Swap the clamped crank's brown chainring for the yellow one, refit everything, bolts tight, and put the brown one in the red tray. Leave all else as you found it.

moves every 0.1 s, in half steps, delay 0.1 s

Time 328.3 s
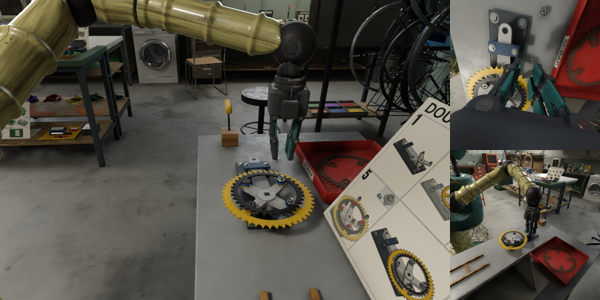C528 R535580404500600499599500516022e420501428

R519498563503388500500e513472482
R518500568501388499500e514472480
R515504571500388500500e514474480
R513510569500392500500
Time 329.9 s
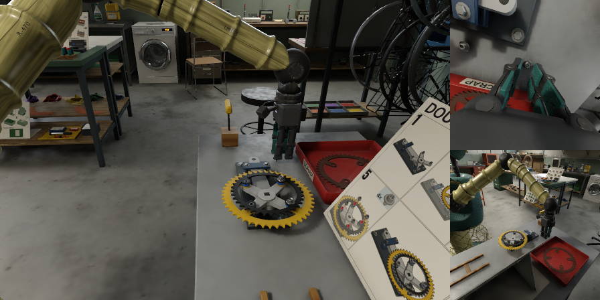C528 R541598429500600500494500600022e432491418

hold
hold
R500500500
R500502500
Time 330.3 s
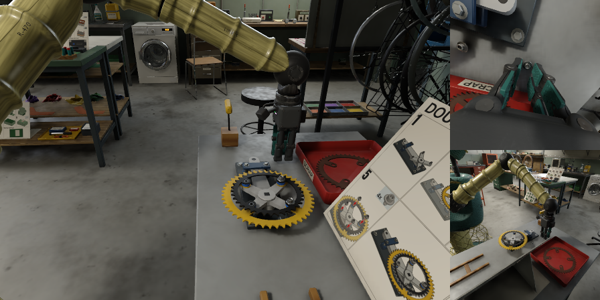C528 R541599429500600500494500600022e432491418

hold
R500500500500500500485
hold
hold
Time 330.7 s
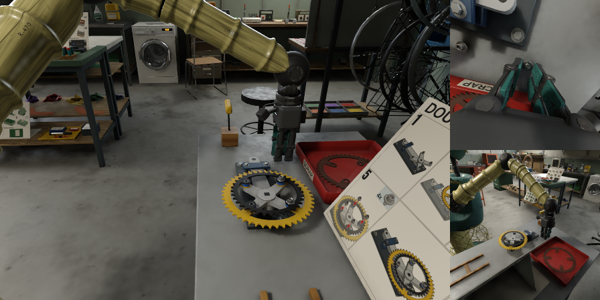C528 R541599429500600500494500600011e432491418

hold
R499494501
R499470501
R499442499500498500500e484478490
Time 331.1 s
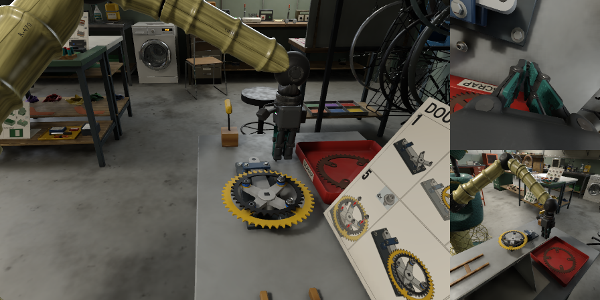C528 R541598430500600500494500600008e432490418

R496414493500486500500e480464480
R489404486500470500500e477448466
R480428472500440500500e480436455
R469466458500412500500e485432444
